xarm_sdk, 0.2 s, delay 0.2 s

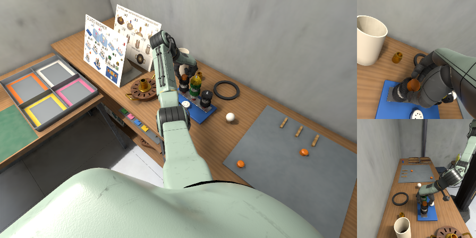R 629 494 156, 0 0 -100, 92 -40 0, 37, tips 19 28 148, 31 83 150, 8 84 150, -13 48 76. Base. Camera 83 48 767, 42 38 -82, 67 -74 0
arm.set_servo_cartesian([628.8, 494.3, 155.6, 180.0, 0.3, 66.3])
arm.set_gripper_position(270)
arm.move_thumb(18.9, 27.8, 148.2)
arm.move_index(30.9, 83.3, 150.0)
arm.move_middle(8.4, 83.6, 149.7)
arm.move_ring(-13.1, 48.5, 75.8)
base.move(0.0, 0.0, 0.0)

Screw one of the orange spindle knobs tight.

arm.set_servo_cartesian([629.0, 492.7, 156.0, 180.1, 0.0, 96.7])
arm.set_gripper_position(266)
arm.move_thumb(19.0, 28.8, 148.3)
arm.move_index(30.9, 83.4, 150.0)
arm.move_middle(8.4, 83.8, 150.1)
arm.move_ring(-13.1, 48.5, 79.6)
